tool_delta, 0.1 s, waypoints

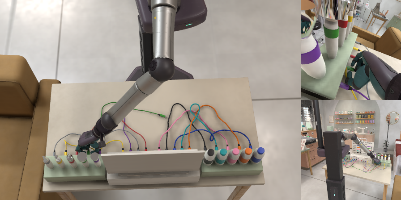R -307 1750 591, 0 94 -35, -100 0 1, 9, tips 18 30 106, 18 64 108, 6 44 73, -10 41 64, -22 40 58. Base. Camera 2581, -1 90 44, 100 1 0

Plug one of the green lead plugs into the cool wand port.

R498500500500501500501t500499500i500500500m500500501r500500502l500500500 B500500500
